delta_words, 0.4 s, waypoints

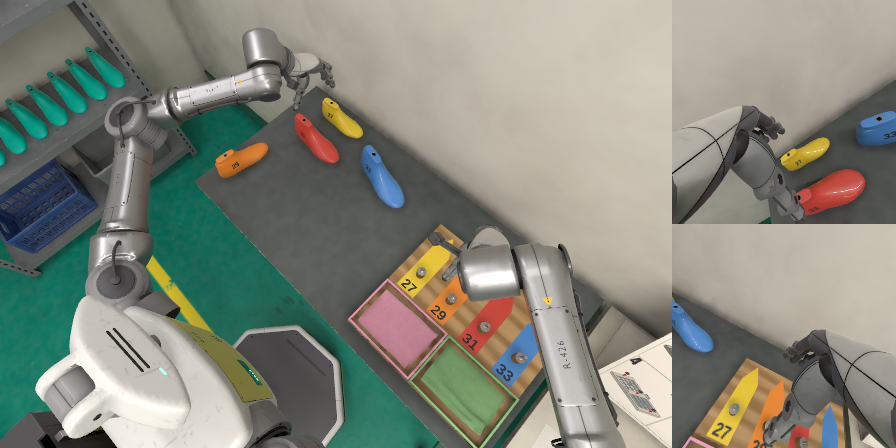R 215 737 245, -18 98 7, 72 9 68, 104, tips 9 -10 133, 25 112 135, 7 113 135, -11 113 131. L -115 756 724, -1 100 0, -71 -1 -71, 104, tips 9 10 133, 25 -112 135, 7 -112 135, -12 -113 131. Base. Camera 978, -7 91 40, 100 7 0

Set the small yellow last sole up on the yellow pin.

R right 0 tipaway 0t500500501i500500500m500500500r500500500 L right 7 down 18 away 21 tipaway 1 ccw 1 tipright 1 close 16t500489502i499509501m500506500r500508500 B500500500
